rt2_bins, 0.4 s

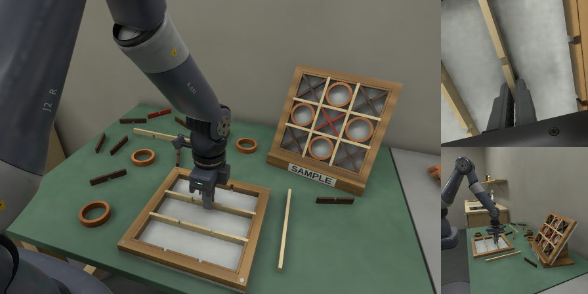R 434 -144 26, -1 0 -100, 100 1 -1, 6. Base. Camera -3 -307 506, 78 25 -57, 32 -95 2

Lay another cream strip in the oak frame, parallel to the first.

0 129 128 127 128 128 128 209 128 128 128
